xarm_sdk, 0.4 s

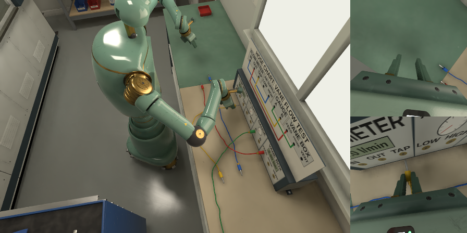R 550 -191 879, 50 -1 -87, -1 -100 0, 14. L 413 282 969, 38 18 -91, 42 -91 0, 38. Base. Camera 200 -803 1813, 1 54 -84, 99 -14 -8
right.set_servo_cartesian([550.3, -191.3, 879.0, 180.0, -29.8, -0.7])
right.set_gripper_position(110)
left.set_servo_cartesian([413.1, 282.2, 969.3, 179.9, -25.0, 24.9])
left.set_gripper_position(296)
base.move(0.0, 0.0, 0.0)

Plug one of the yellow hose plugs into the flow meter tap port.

right.set_servo_cartesian([571.9, -188.7, 877.3, 180.2, -29.4, -0.9])
right.set_gripper_position(0)
left.set_servo_cartesian([413.0, 282.1, 969.3, 179.9, -25.0, 24.9])
base.move(0.0, 0.1, 0.0)
